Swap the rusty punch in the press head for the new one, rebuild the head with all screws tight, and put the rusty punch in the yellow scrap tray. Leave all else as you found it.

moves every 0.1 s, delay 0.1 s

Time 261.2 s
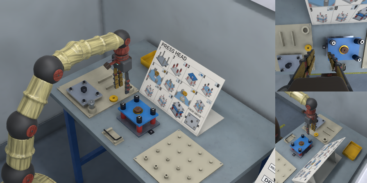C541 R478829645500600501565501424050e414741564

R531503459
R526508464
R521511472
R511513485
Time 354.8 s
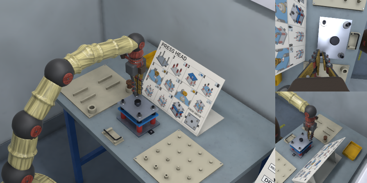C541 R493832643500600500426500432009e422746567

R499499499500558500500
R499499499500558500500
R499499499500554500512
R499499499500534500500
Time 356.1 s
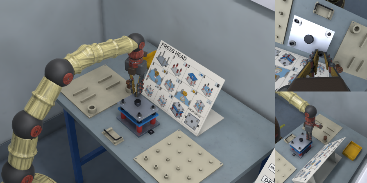C541 R493832643500600500408500539021e422746567

R500498498500442500500
R499498499501442500500
R499499499501442500500
R500499498500442500500
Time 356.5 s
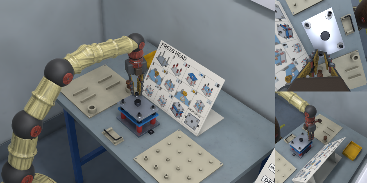C541 R493832643500600500410500457021e422746567

R501499498500442500500
R500498499500442500500
R500498499500442500500
R500498499500442500500
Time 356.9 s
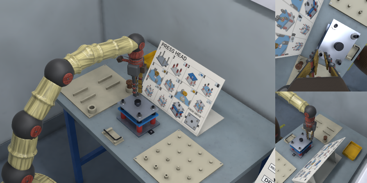C541 R493832643500600500476500403021e422746566

R500498499500442500500
R500498499500442500500
R500498499500442500500
R500499499500442500500
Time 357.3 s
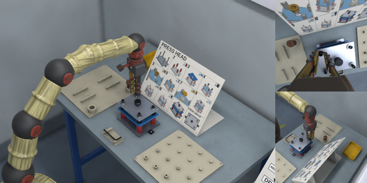C541 R493832643500600500559500419021e422746566

R500499499500442500500
R499498499500442500500
R499498499500442500500
R499498499500442500500
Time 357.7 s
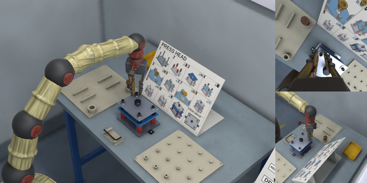C541 R493832643500600500600500493021e422746567

R500498499500442500500
R500498499500441500500
R499499499500441500500
R499499500500442500500
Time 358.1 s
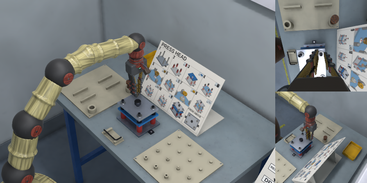C541 R493832643500600500569500572021e423746567

R499498499501442500500
R499498499501442500487
R499498498500442500500
R499498499500446500500
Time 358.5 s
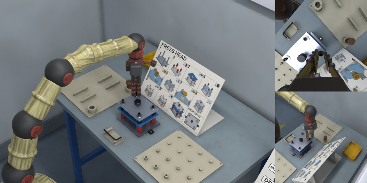C541 R493832643500600500489500599021e422746567

R500499499500466500500
R500499499
hold
hold
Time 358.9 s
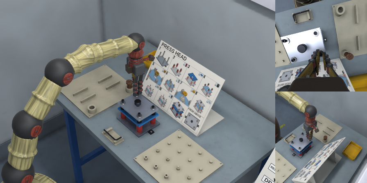C541 R493832643500600500450500587010e422746567

R500498499500500500496
R500498499500500500504
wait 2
R500498498500524500500
R500499499500548500500
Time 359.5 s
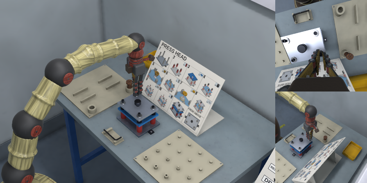C541 R493832643500600500450500587010e422746567

R500499498500557500500
R500499498500558500500
R500499498500558500500
R500499498500558500500
